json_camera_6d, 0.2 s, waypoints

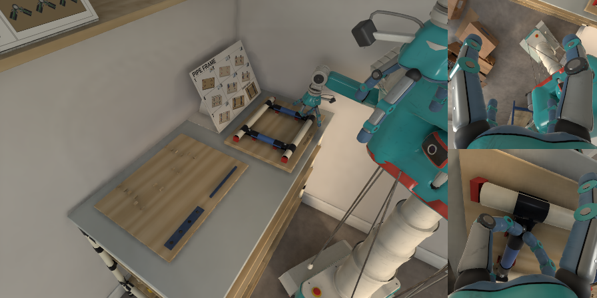R 390 -162 1261, -6 68 73, -86 33 -38, 6, tips 0 -10 110, 87 0 115, 0 10 111, -87 0 116. L 247 -41 366, 0 72 70, -45 -62 64, 126, tips 0 73 123, 73 0 123, 0 -73 123, -73 0 123. Base. Camera 1616, 0 -72 -70
{"right": {"position": [0.390, -0.162, 1.261], "rotation": [0.499, 0.651, -0.572, -0.864, 0.328, -0.382], "gripper": 0.006, "thumb": [0.000, -0.010, 0.110], "index": [0.087, 0.000, 0.115], "middle": [0.000, 0.010, 0.111], "ring": [-0.087, 0.000, 0.116]}, "left": {"position": [0.247, -0.041, 0.366], "rotation": [-0.891, 0.318, -0.325, -0.454, -0.622, 0.637], "gripper": 0.126, "thumb": [0.000, 0.073, 0.123], "index": [0.073, 0.000, 0.123], "middle": [0.000, -0.073, 0.123], "ring": [-0.073, 0.000, 0.123]}, "base": [0.000, 0.000, 0.000]}

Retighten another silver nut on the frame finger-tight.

{"right": {"position": [0.390, -0.162, 1.261], "rotation": [0.843, 0.426, -0.330, -0.535, 0.590, -0.605], "gripper": 0.014, "thumb": [0.000, -0.014, 0.111], "index": [0.091, 0.000, 0.112], "middle": [0.000, 0.014, 0.112], "ring": [-0.092, 0.000, 0.113]}, "left": {"position": [0.247, -0.041, 0.366], "rotation": [-0.891, 0.318, -0.324, -0.454, -0.622, 0.637], "gripper": 0.126, "thumb": [0.000, 0.073, 0.123], "index": [0.073, 0.000, 0.123], "middle": [0.000, -0.073, 0.123], "ring": [-0.073, 0.000, 0.123]}, "base": [0.000, 0.000, 0.000]}
